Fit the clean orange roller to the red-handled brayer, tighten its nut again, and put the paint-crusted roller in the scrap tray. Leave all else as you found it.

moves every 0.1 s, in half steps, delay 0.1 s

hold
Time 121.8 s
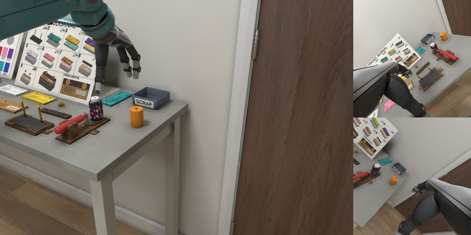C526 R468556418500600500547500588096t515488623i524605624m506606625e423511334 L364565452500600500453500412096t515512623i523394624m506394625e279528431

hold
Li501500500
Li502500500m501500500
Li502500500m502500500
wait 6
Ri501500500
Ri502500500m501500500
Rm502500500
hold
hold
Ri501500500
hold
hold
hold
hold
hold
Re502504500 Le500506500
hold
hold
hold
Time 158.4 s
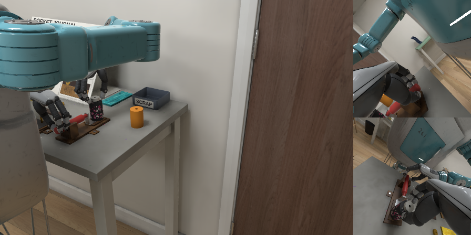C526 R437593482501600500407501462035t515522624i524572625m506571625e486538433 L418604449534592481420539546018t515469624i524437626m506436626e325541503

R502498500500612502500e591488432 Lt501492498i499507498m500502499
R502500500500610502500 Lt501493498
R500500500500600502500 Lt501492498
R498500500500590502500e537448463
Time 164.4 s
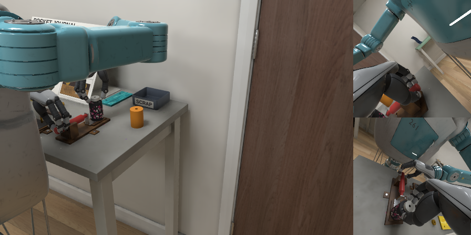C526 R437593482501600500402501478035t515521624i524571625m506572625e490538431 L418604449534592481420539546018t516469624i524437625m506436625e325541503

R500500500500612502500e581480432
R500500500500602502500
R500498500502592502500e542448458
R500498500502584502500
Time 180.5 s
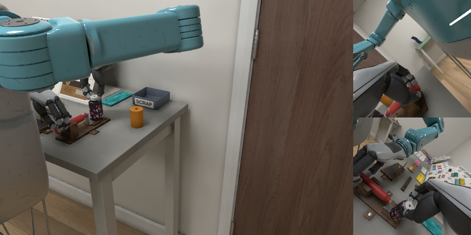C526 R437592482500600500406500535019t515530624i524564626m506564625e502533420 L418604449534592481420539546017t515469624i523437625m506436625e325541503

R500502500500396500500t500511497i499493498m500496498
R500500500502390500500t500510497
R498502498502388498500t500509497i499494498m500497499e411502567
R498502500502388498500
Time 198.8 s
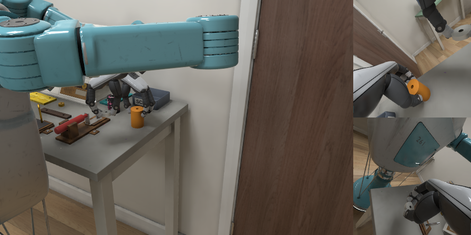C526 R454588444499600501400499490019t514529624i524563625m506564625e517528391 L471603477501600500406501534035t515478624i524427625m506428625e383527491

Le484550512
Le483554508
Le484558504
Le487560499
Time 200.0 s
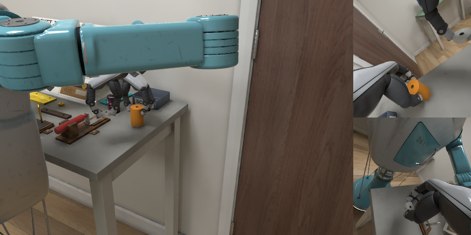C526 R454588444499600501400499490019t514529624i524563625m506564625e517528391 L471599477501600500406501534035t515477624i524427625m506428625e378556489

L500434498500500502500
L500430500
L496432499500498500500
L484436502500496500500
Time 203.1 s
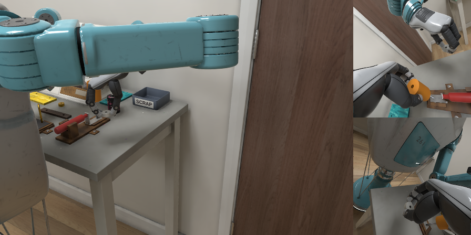C526 R454588444499600501400499490019t515529624i524563625m506564625e517528391 L437584482502600500400502491035t516477624i524427625m506428625e367590466

L500548500e468518493
L500552500e462516494
L500550500e465514498
L500538500e472510496
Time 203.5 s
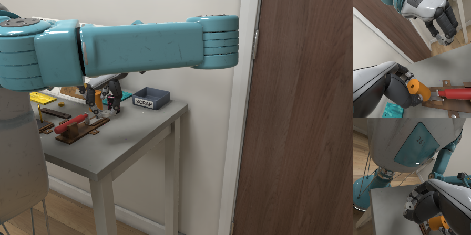C526 R454588444499600501400499490019t515529624i524563625m506564625e517528391 L437595482502600500400502491035t516477624i524427625m506428625e360593466

L500528498e484508493
L500516498
L500510500
hold
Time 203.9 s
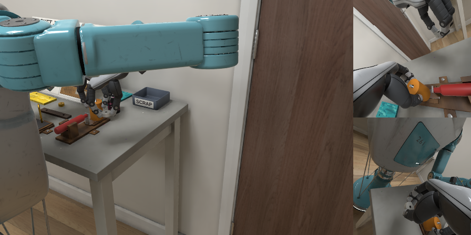C526 R454588444499600501400499490019t515529624i524563625m506564625e517528391 L437599482502600500400502491035t516477624i524427625m506428625e357594465

hold
Rt499511497i500498499m500491496 Lt500491498i499505499m501504499
Rt499512497 Lt500497500i500502500m500501500
Lt500501500i500499500m500499500
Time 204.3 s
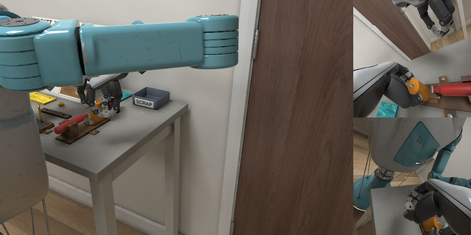C526 R454588444499600500400499490019t515529624i524563625m506564625e517528391 L437599482502600500400502491035t516478624i524427625m506429625e357594465

Rt500514496i500498500m500490496 L500500500t500501500i500498500
Ri499497500 Lt500501500i500498500m500498500
Lt500502500i500497500m500497500
Lt500506500i500495500m500494500
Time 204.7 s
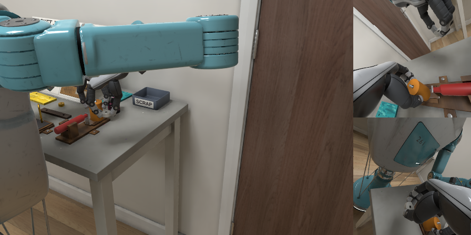C526 R454588444499600500400499490019t515529624i524562625m507564625e517528391 L437599482502600500400502491040t516480624i524424625m506426625e357594465

Rt500512496i500498499m499491496 Li500496500
Rt500511497i500499499m499492497 Li500498500
Rt499510497 Lt499502500
Rt500511497m500491497 L500500498t499502500i500498500m501498500
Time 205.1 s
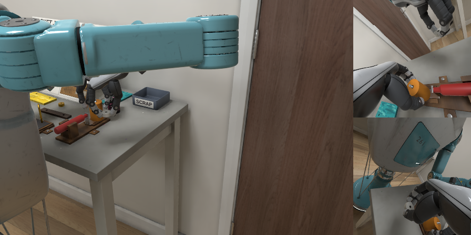C526 R454588444499600501400499490019t515529624i524563625m506564625e517528391 L437599482502600500400502491049t516485624i524421625m506421625e357594465

Rt500514496i500497499m500490496 L500498484t499506500i500494500m501494500
Rt500515496 L501496467500502500500t500502500i500498500m500497500e506510480
Ri499496499m500488495 L496496462500512498500t500504500i500496500m500496500e502510481
L491496467499522496500t500503500e490506494
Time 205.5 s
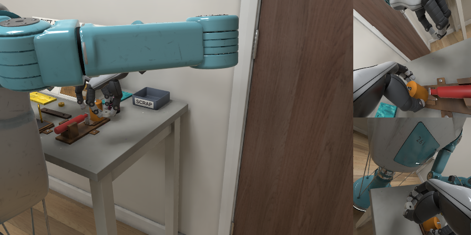C526 R454588444499600500400499490018t515530624i524562624m506564625e517528391 L437599478503600500400503492057t515489624i524417625m506417625e358595462

L484496473499532494500e472496521
L482498473499536494500e465492528
Rt500513496i500498500m499489496 L480498474499538494500
Rm499490496 L480498474497538495500
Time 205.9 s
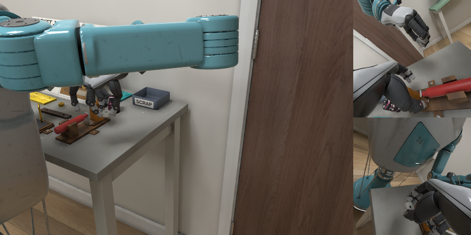C526 R454588444499600501400499490018t515529624i524562624m507564625e517528391 L434598472506600498401506515062t515492624i524415625m506415625e352595466

R498500509500496500500t500512497 L480498474497538495500e473490525
R498498519500488498500t499511497m499491496 L477498470498536492500t500498500i500502500m500502500e465490526
R495496532500478498500t499510497i500499499 L462498457494528483500t500494500
R493494541500470500500i500499500m500492497 L448500442488518472500t500497500
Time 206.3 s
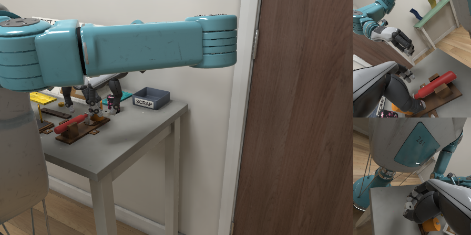C526 R454588446500600500401500485019t515529624i524562625m506564625e515528397 L429598465511599495409512540060t515491624i524416625m506416625e344594468

R490494547500466500500 L441500438485512469500t500496500i500502500m500502500
R492494553500464500500t500512497i500498500m500491497 L444504441485510471500t501488499i500507500m500506500
R492494553500464500500m500490496 L461512454489508478500t500497500i500505500m500504500
R492494553502464500500t500511497 L480522468493504487500t500493500i500504500m500504500
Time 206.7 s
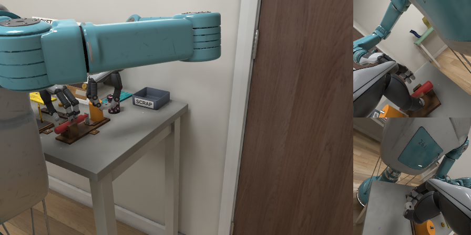C526 R453586457499600500408499461019t515529624i524563625m506564626e508529411 L418598453531594483418535545046t515482624i524421625m506420625e327599455

R490494554502464498500t499510498i499499500m500491497e448494567 L496530482497502495500t500501500i500502500
R487494552500464498500t499509498m499492497e441492567 L504532491t500498500i500502500
R483494551500464500500 L506520499t501489498i499507499m500506499
R480498550502464500500t500507498i500500499m499493497 Lt500497500i500505500m500504500
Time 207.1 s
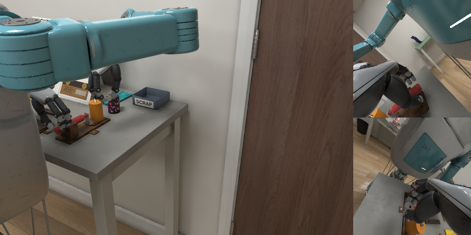C526 R450585468500600500421499438019t515529624i524563625m506564626e497529425 L418603449534592481420539546042t515480624i524424625m506423625e323600451

R473500545502464498500t500506498 Lt499494500i500508500m500509500
R468500540502462498500t499505499m500494498 L500500500t499494501i501510500m500511501
R461502536500462500500t499508498i500499500m500493497 Lt500495499i500503499m500502499
R460504530500464500500t500513497i499495499m500491497 Lt502482495i499508498m500507497
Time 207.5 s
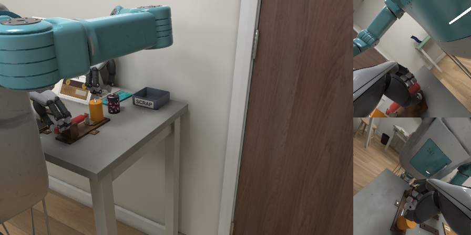C526 R445585477500600500441500419020t515528624i524563625m506564625e481530437 L418604449534592481420539546023t515471624i524434625m506434625e324600451

R459504526502466500500t500516495i499494498m500490496 Lt503474490i498512496m499511495
R462504521502470498500 Lt503475490i498513496
R469504515502476498500t500514496i499496499 Li498514496m499512496
R480504511500484500500t500513496
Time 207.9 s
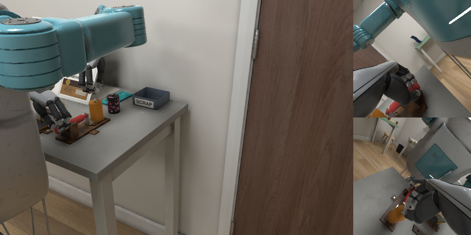C526 R436586482500600500463500407018t515529624i524561624m506564625e467531443 L418604449534592481420539546016t516466623i523435625m506435624e324600451

R491502506500492500500 Lt503476490i498515495m500513495
Ri500497499
R500500500t500512497m500491497
hold
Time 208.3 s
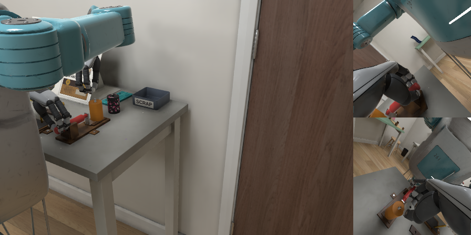C526 R435586483500600500466500406018t515529624i524562625m506564625e464531443 L418604449534592481420539546016t515466623i523435625m506435624e324600451

Lt502477491i499513496m499511496
Rt500511497
Ri499498500
Rt500510498m500492497 Lt502478492m500511496
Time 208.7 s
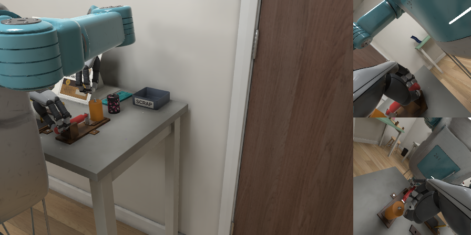C526 R435586483500600500466500406019t515529624i524562625m506564626e465531443 L418604449534592481420539546016t515466623i524435625m506435624e324600451

Lt502479492i498512496m500510496
Rt500509498i500498499m500493497 Lt502480492
Rt500508498i500499500
R504504499t500506499i500501500m500494498 Lt501481493i499511497m500509496
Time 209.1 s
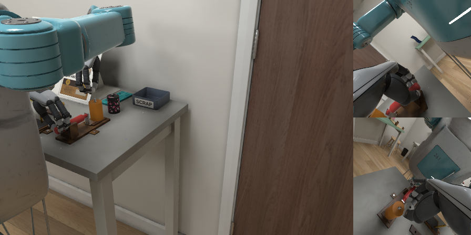C526 R435586483500600500466500406019t515529624i524562625m506564626e465531443 L418604449534592481420539546016t515466623i523435625m506435624e324600451

R513510495e516498496 Lm500510496
R517516494t499505499e519500494
R516518496m500495498
R508516498t500505499i500499500
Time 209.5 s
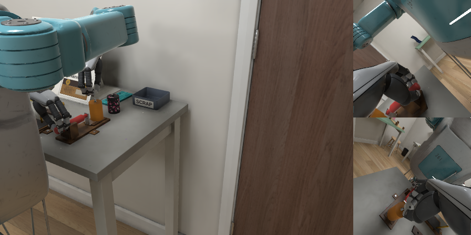C526 R437588482500600500466500406020t515528625i524563625m507564626e467532443 L418604449534592481420539546016t515467623i524435625m507435624e324600451

R504514499
R502508500500510500500
R500504498500528500500
R500504498500542500500t499505499i500501500m500496499
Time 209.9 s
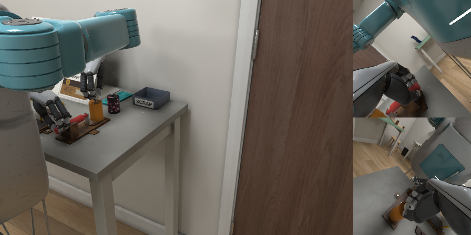C526 R438591482500600500458500409020t515528625i524562625m507564626e470533442 L418604449534592481420539546016t515467623i524435625m507435624e324600451

R498504498500548502500t499504499
R498504500500548500500e545500480
R500504500500548500500t500504499
R500504500500548500500i500499500
